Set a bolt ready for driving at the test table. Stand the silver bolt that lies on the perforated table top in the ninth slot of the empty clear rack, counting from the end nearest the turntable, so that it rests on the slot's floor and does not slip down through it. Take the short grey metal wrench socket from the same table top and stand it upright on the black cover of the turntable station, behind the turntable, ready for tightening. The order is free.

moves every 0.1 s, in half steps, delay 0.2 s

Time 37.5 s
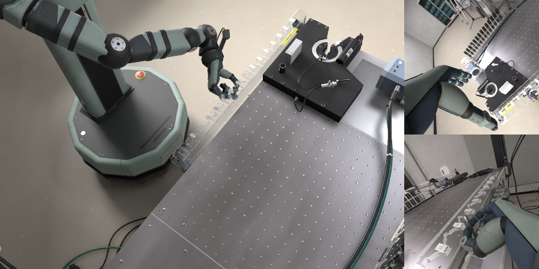C561 R503768431578534447444500417001t514528590i516547591m505537556r492535550e424724440 L524688478500600500421500561081t513510603i518411604m503411605r489410602e463621549

hold
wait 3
Rt500501500i500499500
Rt500499500i500501500
hold
Rt500499500i500501500
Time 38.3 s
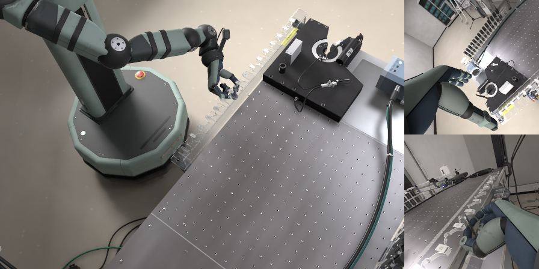C561 R503768431578534447444500417002t514528590i516547591m505537556r492535550e424724440 L524688478500600500421500561081t513510603i518411604m503411605r489410602e463621549

Rt500499500i500501500
Rt500497500i500503500
Rt500494501i499507500m500500501r500500501
Rt500494500i499509500m500499503r500499503
Rt500497500m500499504r500499504
Rm500500504
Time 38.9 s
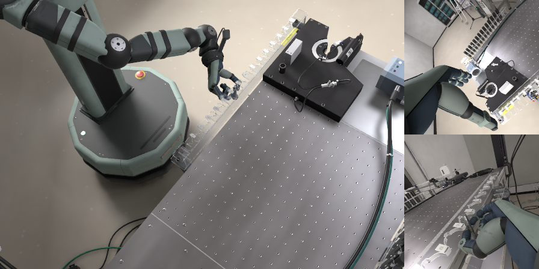C561 R503768430578534447444500417011t514522591i515554591m505537558r492535551e424724440 L524688478500600500421500561081t513510603i518411604m503411605r489410602e463621549

Rm500500503r500500502
R496498501
R489498507i500500501r500500501
R480496513
R471494517
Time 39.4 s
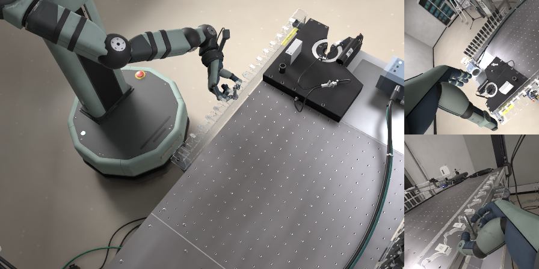C561 R502768431578534447444500417013t514521591i515558591m505536562r492534555e424725439 L524688478500600500421500561081t513510603i518411604m503411605r489410602e463621549

R466492520
R466482520
R467472518
R476470514
R487474507e506488488
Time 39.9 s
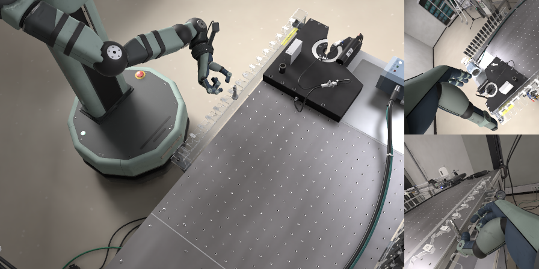C561 R494764437578534447444501417013t514521591i515558592m505536562r492534555e421727434 L524688478500600500421500561081t513510603i518411604m503411605r489410602e463621549

R495484503e508484492
hold
hold
hold
hold
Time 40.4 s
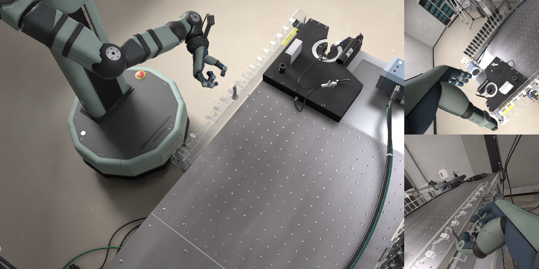C561 R493761438578534447444500417013t514521591i515558592m505536562r492534555e422724432 L525688478500600500421500561081t513510603i518411604m503411605r489410602e463621549

hold
hold
hold
hold
hold
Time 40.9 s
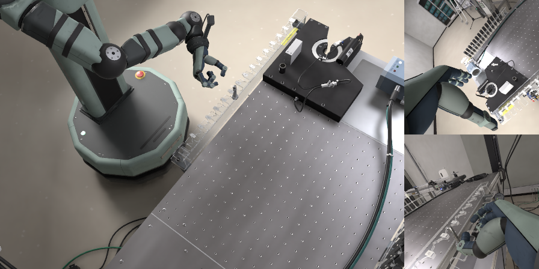C561 R493761438578534447444500417013t514521591i515558592m505536562r492534555e422725432 L524688478500600500421500561081t513510603i518411604m503411605r489410602e463621549

hold
hold
hold
hold
hold
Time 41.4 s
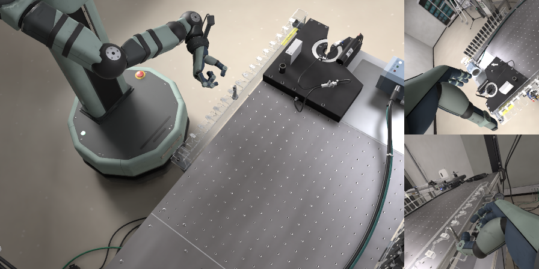C561 R493761438578534447444500417013t514521591i515558592m505536562r492534555e422725432 L524688478500600500421500561081t513510603i518411604m503411605r489410602e463621549

done
